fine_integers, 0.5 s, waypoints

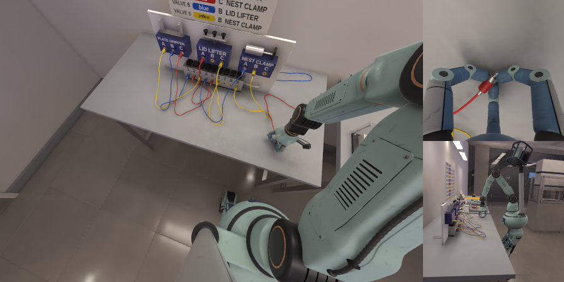R 362 2 4, -1 0 -100, -63 77 1, 13, tips 0 -18 132, 11 7 132, -11 7 131. Base. Head 18 68. Camera 26 228 661, 35 12 -93, 31 -95 0
36181,196,421,10546,-29510,-53,1283,0,-1754,13206,1088,657,13152,-1123,651,13129,0,0,0,3185,11891

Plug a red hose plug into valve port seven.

36169,197,269,10400,-29545,-40,4455,0,-3252,13354,2704,1535,13183,-2611,1547,13195,-2,19,0,3159,11891
